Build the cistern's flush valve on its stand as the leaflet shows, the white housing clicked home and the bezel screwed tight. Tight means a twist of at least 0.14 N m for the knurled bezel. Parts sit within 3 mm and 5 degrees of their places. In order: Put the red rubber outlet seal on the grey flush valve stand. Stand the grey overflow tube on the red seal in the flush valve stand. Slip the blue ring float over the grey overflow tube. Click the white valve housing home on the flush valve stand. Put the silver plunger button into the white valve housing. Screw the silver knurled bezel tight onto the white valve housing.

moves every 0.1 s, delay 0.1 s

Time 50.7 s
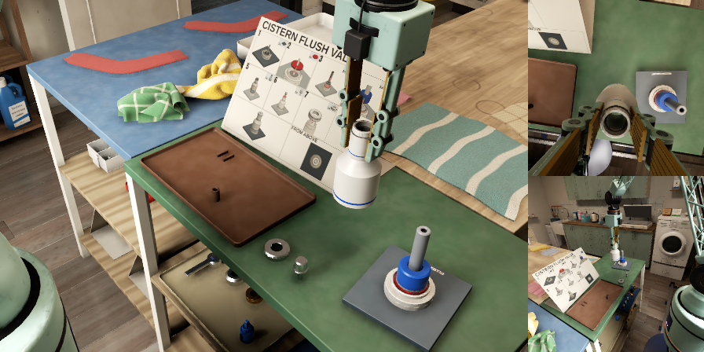C538 R543627440498600502567503426042e457470406

R537483460
R537485460
R535490462
R531495466
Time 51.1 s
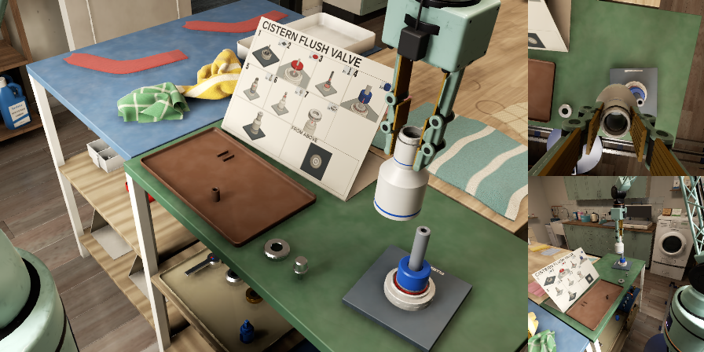C538 R558620424498600502567503426042e463471399

R522502476498500498500
R512507487
R505507495
hold
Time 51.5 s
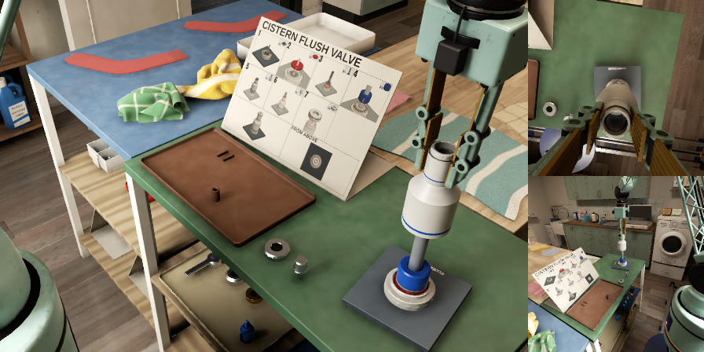C538 R566621415499600501567502426042e469474395

hold
hold
R498506500
R497512500
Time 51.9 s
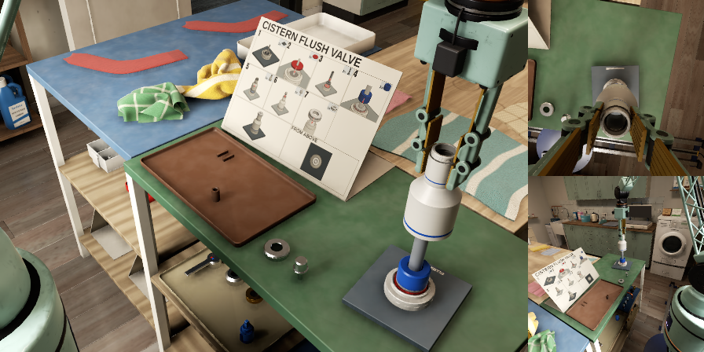C538 R567621415500600501567501426042e469474396

R498523501
R499531501
R500539500
R500540500
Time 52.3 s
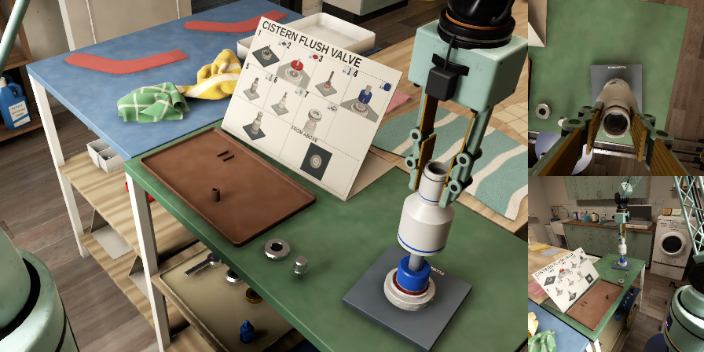C538 R566632415499600500567501426042e472476396

R500535500
R500529500
R500524500
R500523500
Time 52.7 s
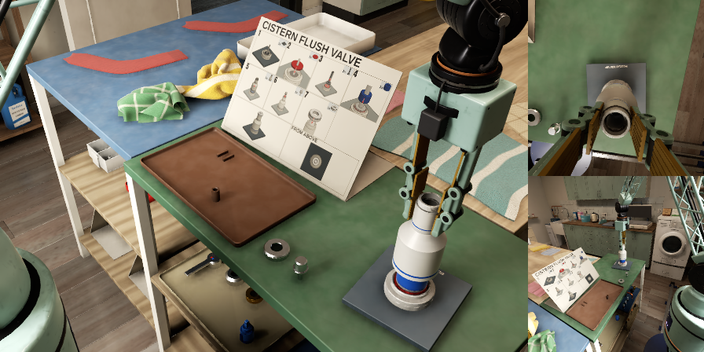C538 R566646415499600501567501426042e481481398

R500521500
R499519500
R500515500
R500512500
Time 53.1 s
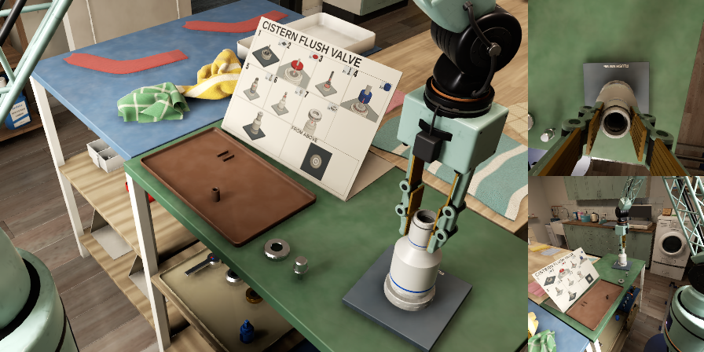C538 R566655415499600501567501426042e486485399

R500508500
R500507500
R500506500
R500506500
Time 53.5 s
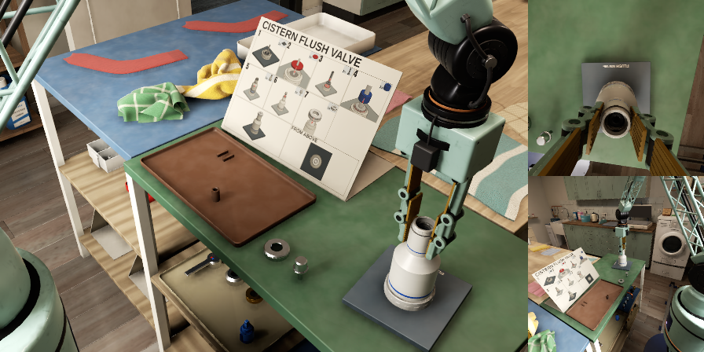C538 R566658415500600501567501426042e488486399

R500507500
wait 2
R500504500
R501502500
R501500499
R502499499
hold
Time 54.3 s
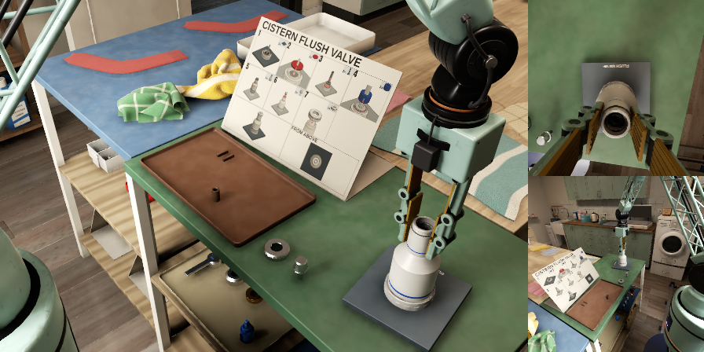C538 R566658415499600501567501426042e488486399

R502498500
hold
hold
R500500500500500500500
hold
hold
hold
R500500500500500500518
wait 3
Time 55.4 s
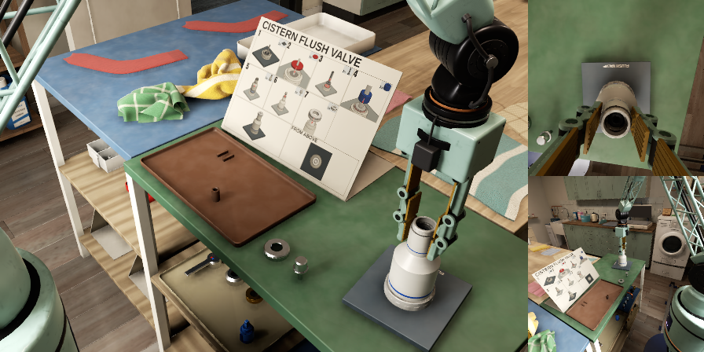C538 R566658415499600501567501426054e488486399

R500498499
R501491499
R502481499
R501468500
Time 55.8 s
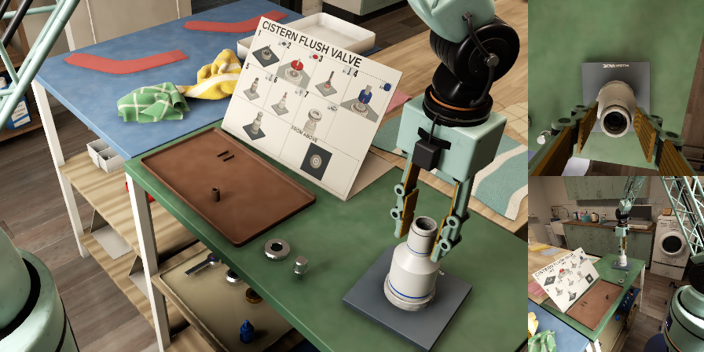C538 R566657415499600501567501426060e487486399

R498460500500500500486
R491460502
R481472504
R466492508
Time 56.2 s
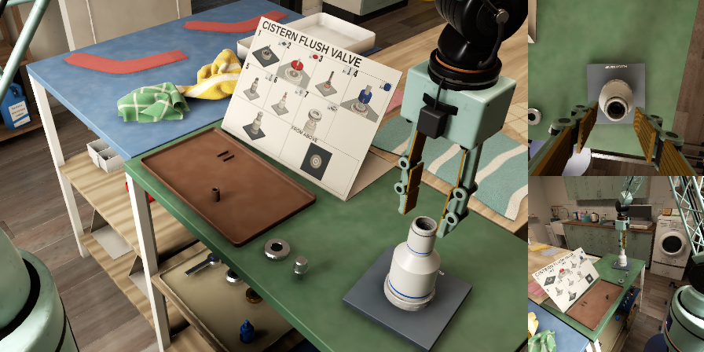C538 R565642415500600501567501426060e478479397

R455510511
R451521512
R453527511
R455530511500500501500
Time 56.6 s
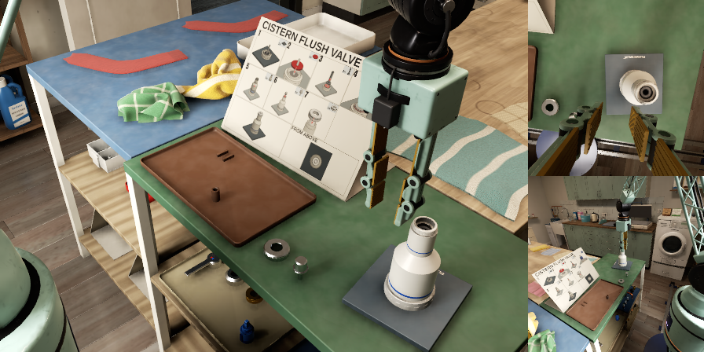C538 R548643419500600500567500426046e468474399

R457533511
R457534510
R460535509
R464534508500500501500
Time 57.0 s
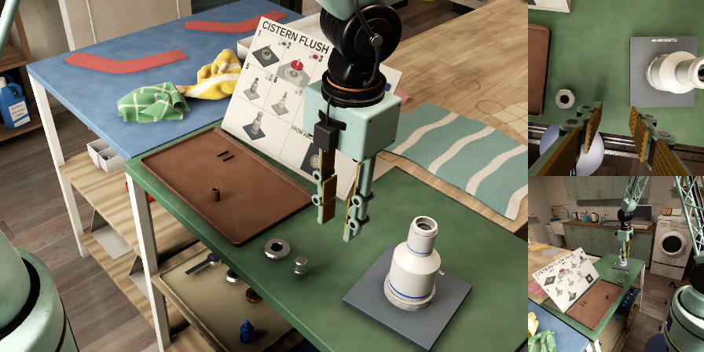C538 R530657423501600500567499426046e467474404

R473530507
R483522504
R492513502
R496505500
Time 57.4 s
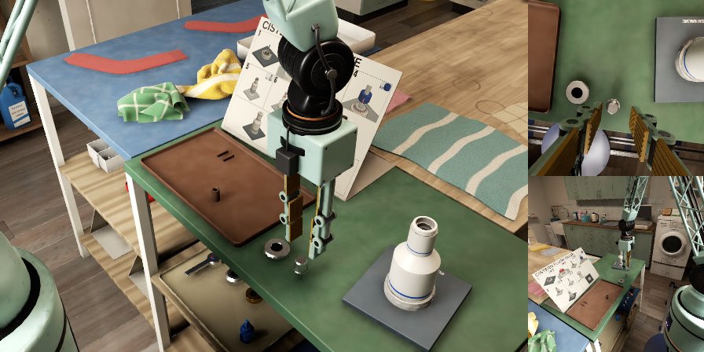C538 R518669425501600499567499426046e471477409

hold
R500500500
hold
hold
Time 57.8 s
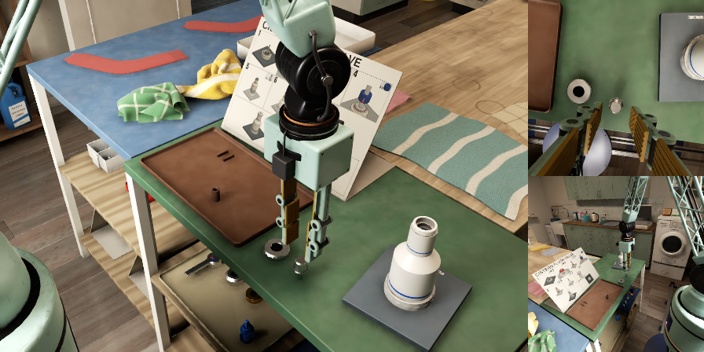C538 R517671425500600500567500426046e472478410

R500505500
R500511500
R501520500
R501523500
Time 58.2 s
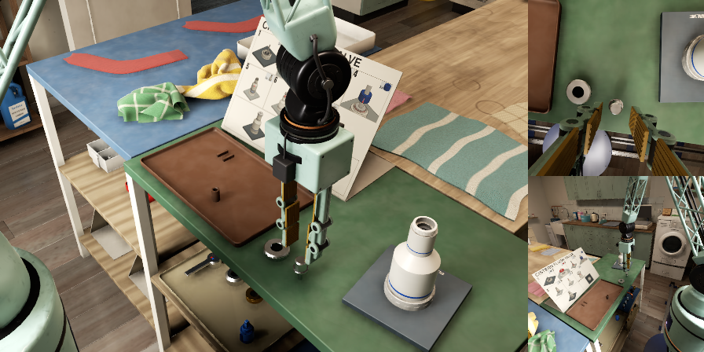C538 R517673425500600500567500426046e474479410

R501520501
R500513501
R499506500
hold
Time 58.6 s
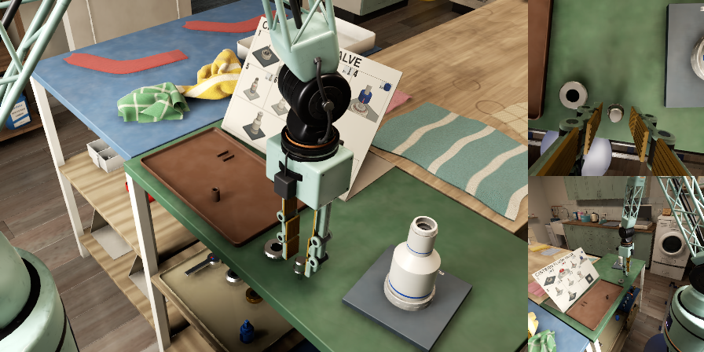C538 R517681426500600500567500426046e482485413

hold
R500499500500500500460
R500500500500500500460
R500500500500500500460
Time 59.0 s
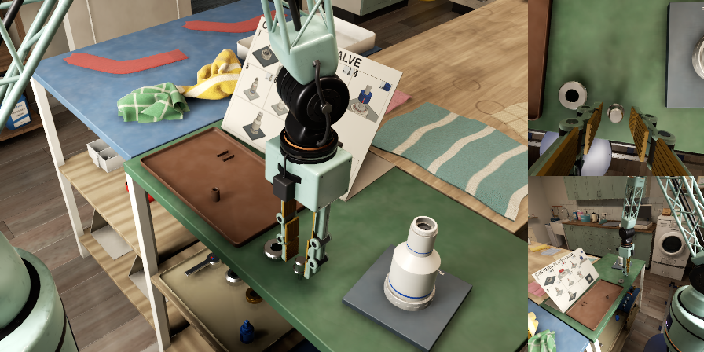C538 R517681425500600500567500426045e482485413

R500500500500500500467
hold
hold
hold
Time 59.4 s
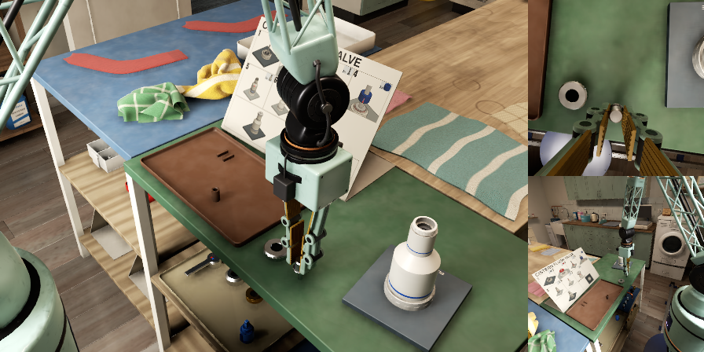C538 R517681425500600500567500426021e482485413

hold
R500494500
R500487500
R500478500500499500500
R503471499500497500500
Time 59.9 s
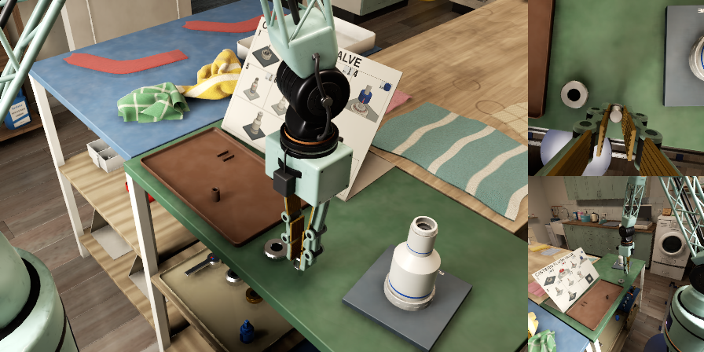C538 R517678425500600500567500426021e480483412

R511463497500492500500
R520459495500487501500
R529459493500483501500
R534461492499482501500
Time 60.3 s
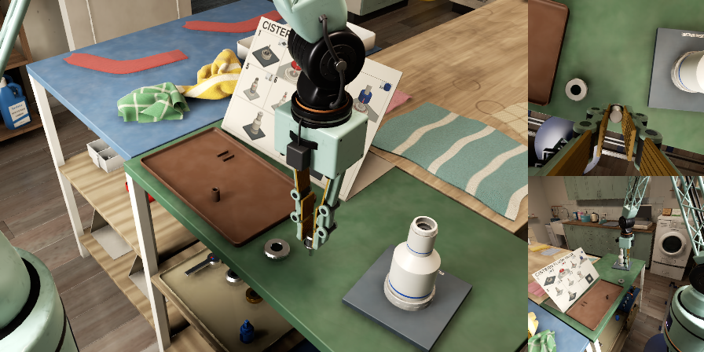C538 R523662424500600500577500436021e469475407

R538462491499482500500
R539464492499482500500
R541465491500482499500
R542467490500482499500
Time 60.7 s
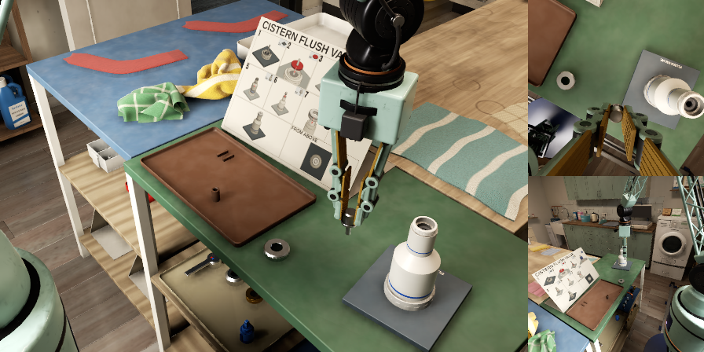C538 R538646421499600500591501458021e465472401

R543468490499482499500
R544471490499483499500
R543478490499484499500
R540486490500486499500
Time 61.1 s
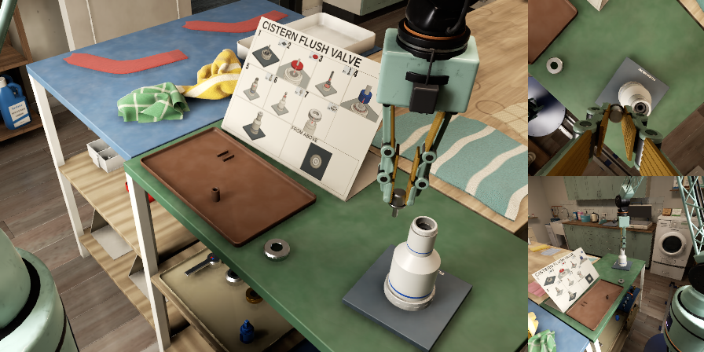C538 R556633417499600500598501482021e467473398

R528498494500489499500
R515506497500493498500
R506508499499497498500
hold
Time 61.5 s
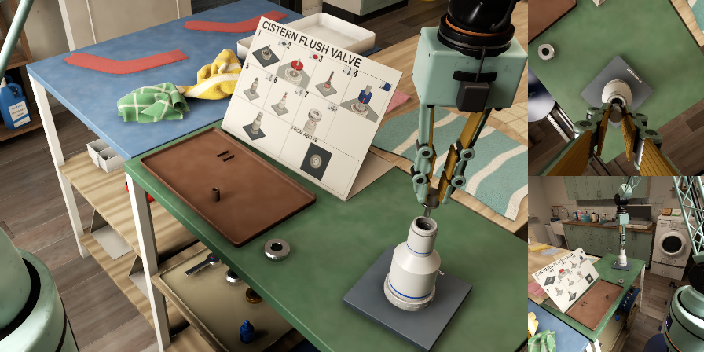C538 R566632415499600500600501496021e474477397

hold
hold
R500505501
R500511501
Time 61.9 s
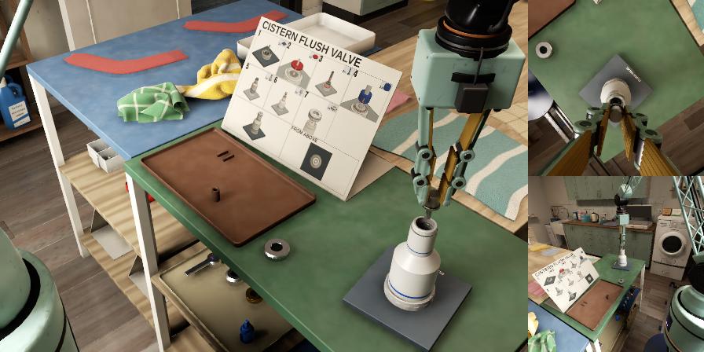C538 R566633415500600500600500496021e474477397

R501516500
R500518500
R500519500501500499500
R500519500
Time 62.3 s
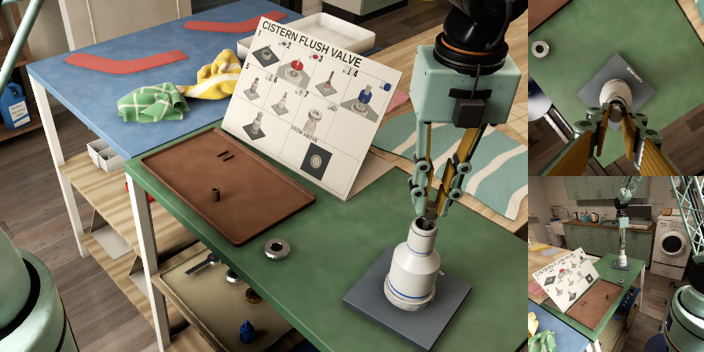C538 R566640415500600500600500496021e477479398

R499514500
R500510500
R500505500
hold
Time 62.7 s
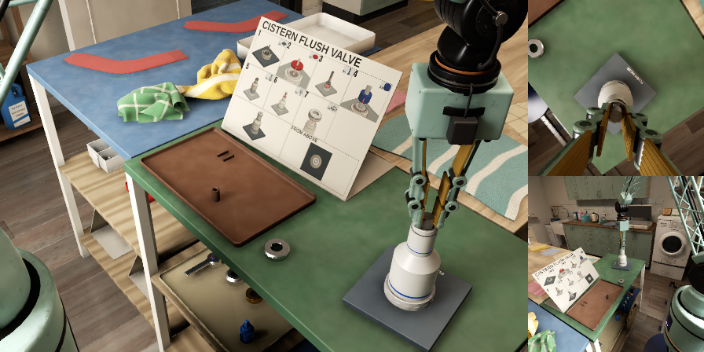C538 R566645415501600500600500496021e480481398

R500500500
hold
R500501500500500500518
hold
hold
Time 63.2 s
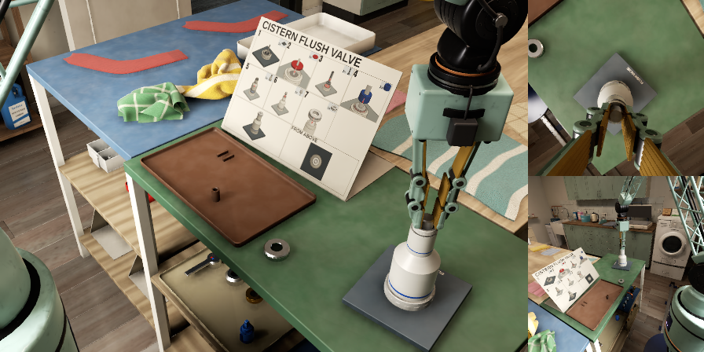C538 R566645415500600500600500496023e480481398

hold
R500499500
R500494500
R499487500500499500535
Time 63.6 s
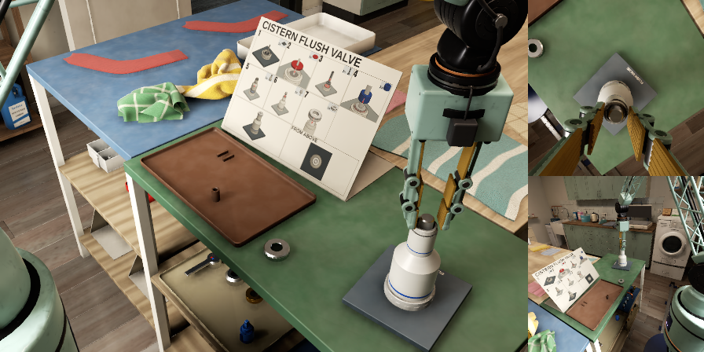C538 R566645415500600500600500496039e480481398

R495477502500497500500
R489473505499493500500
R476483512499489500500
R464499518500486501500
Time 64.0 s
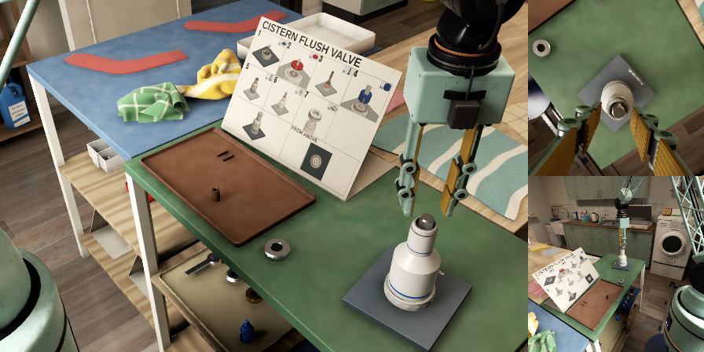C538 R564637416501600500600499501057e474477398

R456514521500484501500
R455520521500482501500
R456525522500482501500
R457528521500482501500
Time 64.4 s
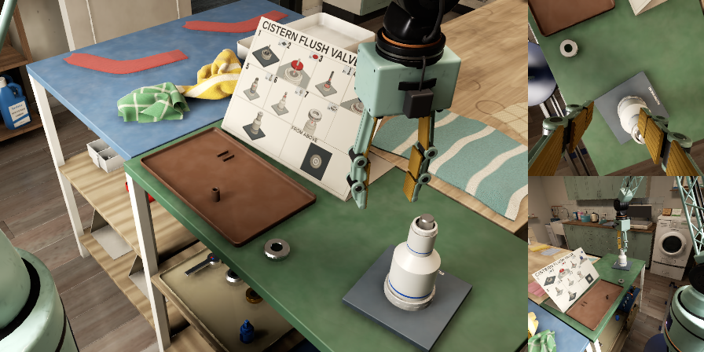C538 R547641424501600500597499524074e466473401

R458530520501482501500
R459531520501483502500
R460533519501483502500
R461535519501483502500
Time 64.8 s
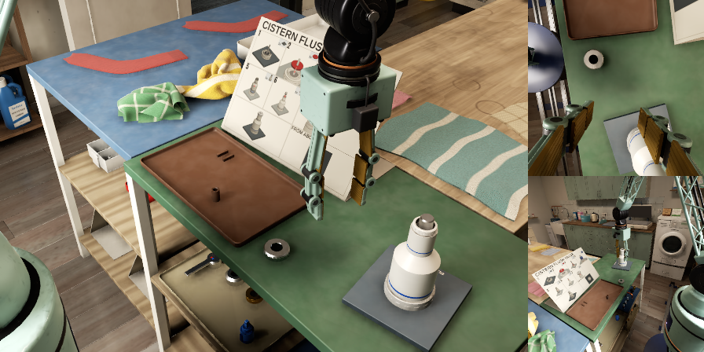C538 R530653432502600499588499548074e463473408

R462536517501482501500
R465537517501483501500
R469536515501484501500
R476534512501486501500
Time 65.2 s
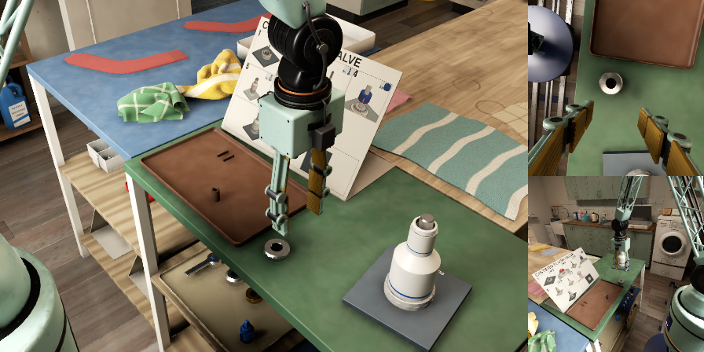C538 R514668439501600499573500569074e467477418

R484526507501490501500
R492518504501494501500
R497508501501497501500
hold
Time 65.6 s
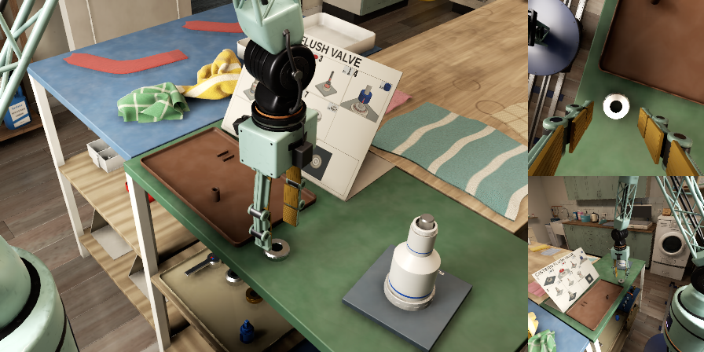C538 R506679443501600499561500579074e473483425

hold
hold
R500506500
R500511499
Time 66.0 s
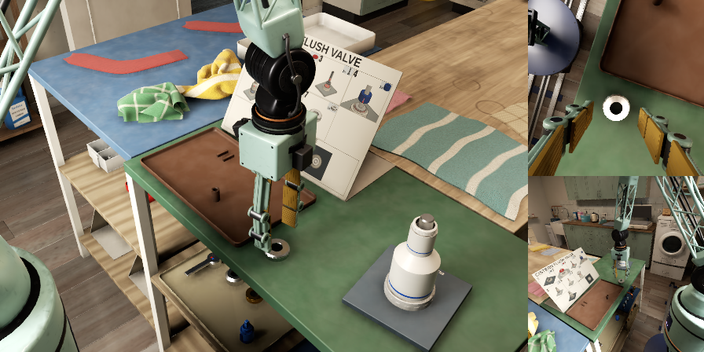C538 R506680443500600500560500580074e474483425

R500519500
R500522500
R500520500
R500513500
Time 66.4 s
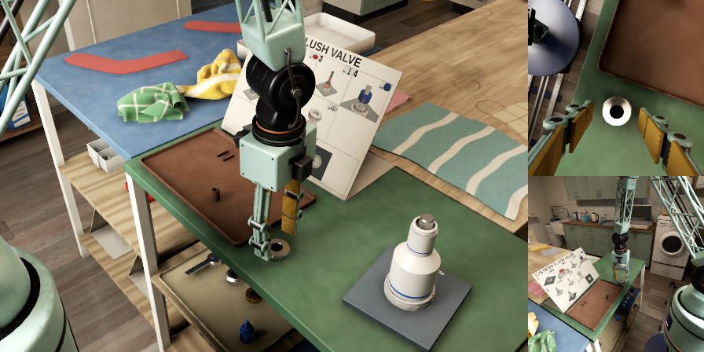C538 R506687443500600500560500580074e480488428

R499505500
hold
hold
R500500499500500500472
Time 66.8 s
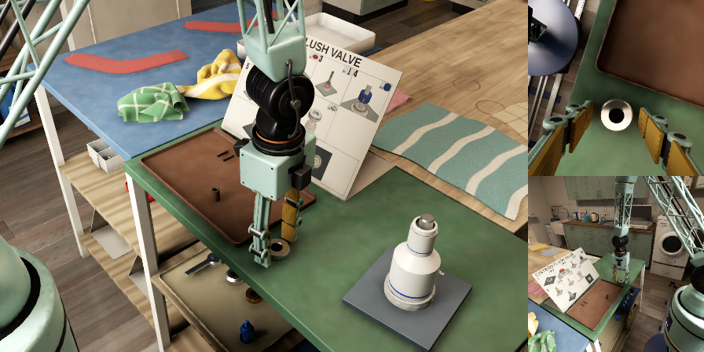C538 R506690443500600500560500580074e483491430

hold
hold
hold
hold
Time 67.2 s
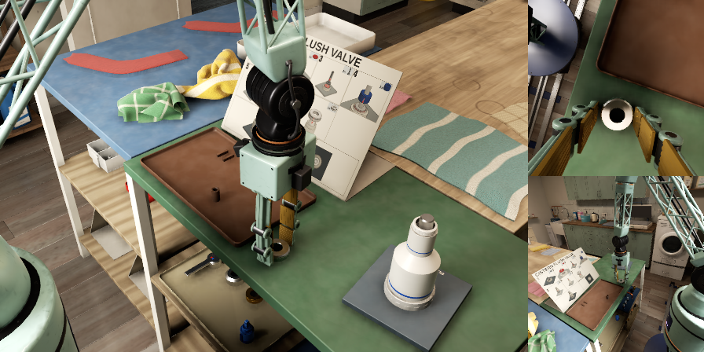C538 R506690442500600500560500580052e483491430

hold
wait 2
R500494500
R501487500
R504474498500497500500
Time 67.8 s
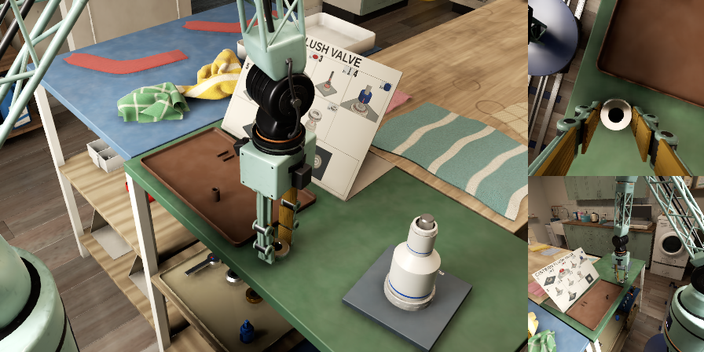C538 R506689442500600500560500580051e482490429

R510465495500495500500
R518459491500494501500
R527459488500493500500
R533460485499492501500
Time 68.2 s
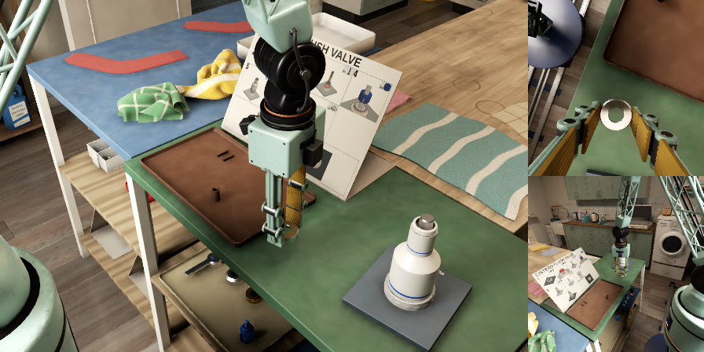C538 R512674440500600501555499584051e473481422

R536461483499492500500
R538465482499492500500
R538466481499492499500
R540468481499492499500
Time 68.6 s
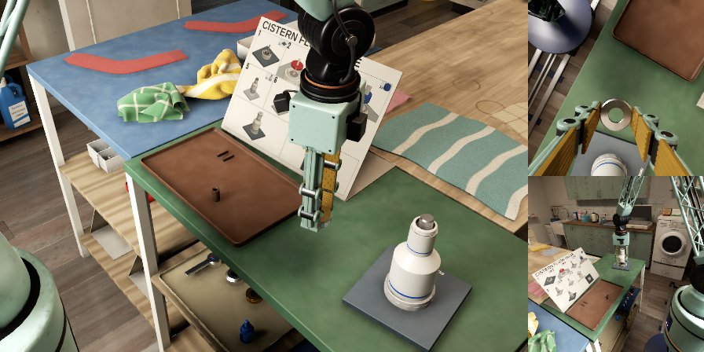C538 R526658433499600501544500590051e467475411

R541469481499492499500
R542471480499493499500
R543472479499493499500
R544475479499492499500
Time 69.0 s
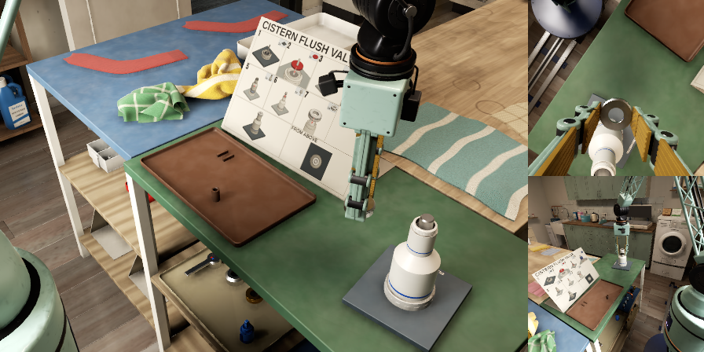C538 R543645426499600501534499594051e467474403

R545478479499492499500
R543484480499493499500
R538490482499494498500
R526501487499495498500
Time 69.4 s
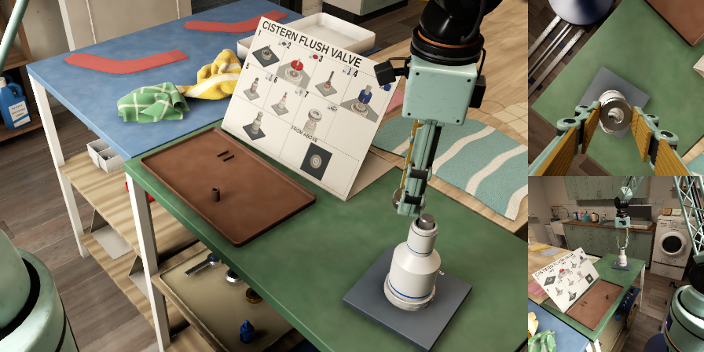C538 R561637418499600501523499597051e472476398

R514507493
R506507498499499498500
hold
hold
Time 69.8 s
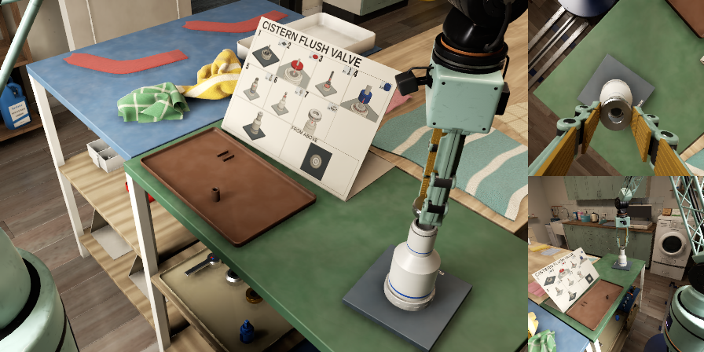C538 R566638415500600500520500598051e477479397

hold
R500505500
R501509500
R501512500
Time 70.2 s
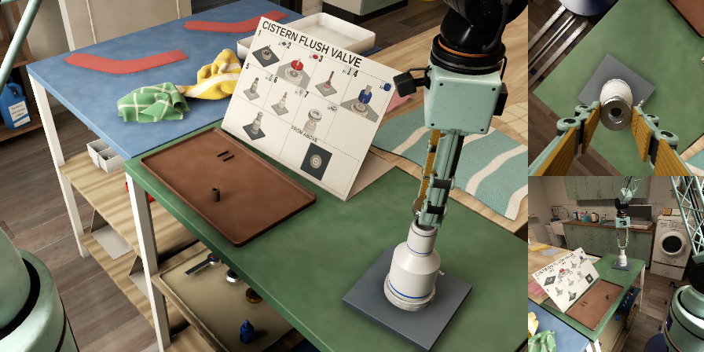C538 R566639415501600500520500598051e477479398

R500511501500501500500
R500509501500508500500
R500505500500516500500
R500503499500520500500
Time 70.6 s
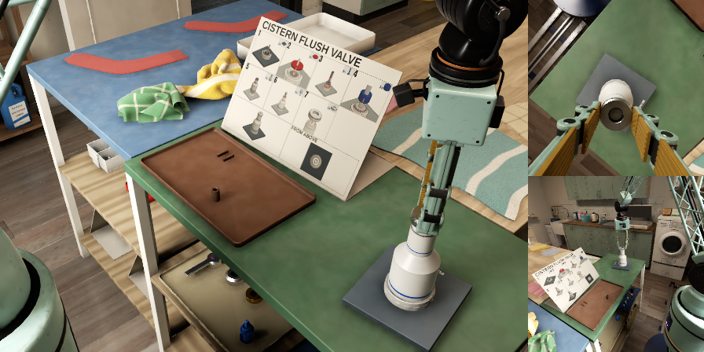C538 R566644416500600500527500596051e480480398

R500503500500520500500
R500504500500519500500
R500503500500519500500
R500503500500520500500
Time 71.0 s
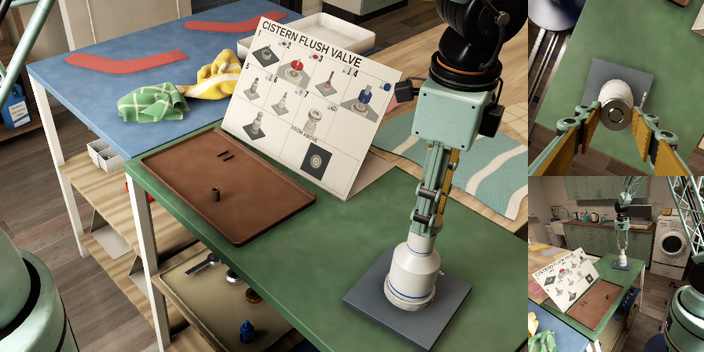C538 R566645415500600500554500584051e480481398

R500503500500520500500
R500504500500520500500
R499503500500521499500
R500502500500528499500
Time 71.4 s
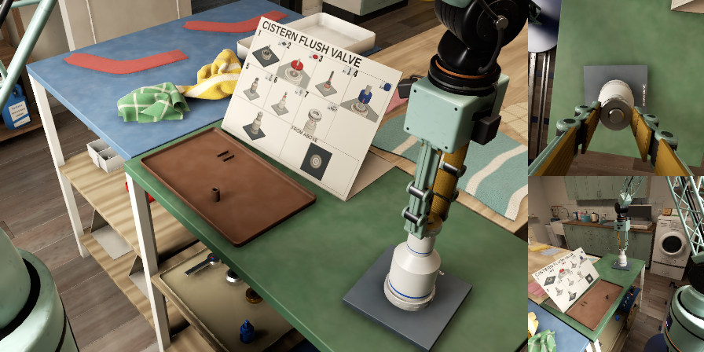C538 R566646415500600500576500565051e481482398

R500502500500536500500
R500502500500540500500
R500502500500541500500
R500502500500541500500
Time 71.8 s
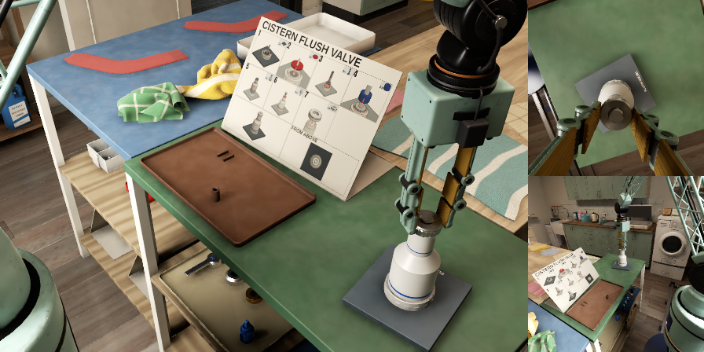C538 R566646415500600499598500518050e481481399

R501502500500541500500
R501502500500541499500
R501502500500541499500
R501502500500541499500
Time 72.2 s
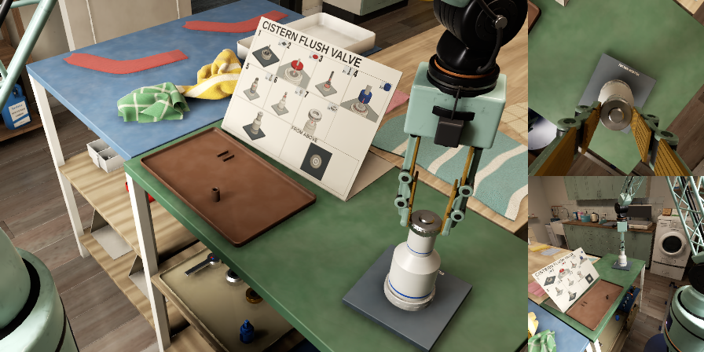C538 R566646415500600499591500459050e481482399

R501502500500542500500
R501502500500542500500
R501502500500541499500
R501502500500541499500
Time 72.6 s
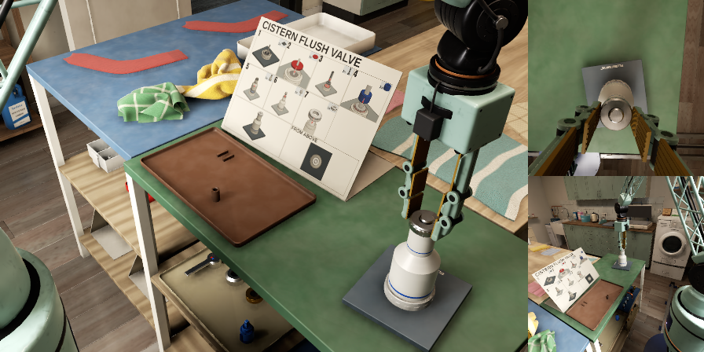C538 R566646415500600500551500414050e481482399

R501502499500541499500
R501502499500542500500
R501502499500542500500
R501502499500543500500
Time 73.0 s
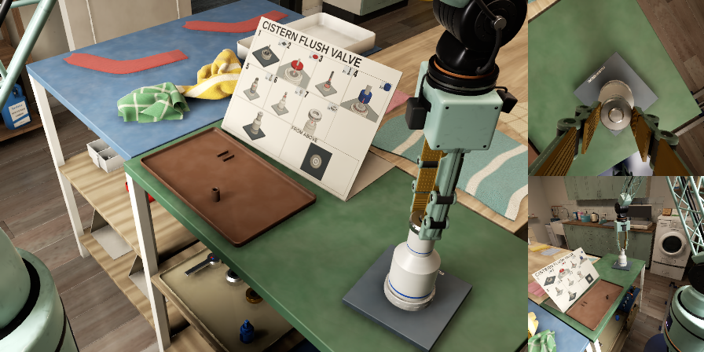C538 R566646415500600500493500400050e481481399

R501502499500543499500
R501502499500543499500
R501502499500543500500
R501502499500542500500
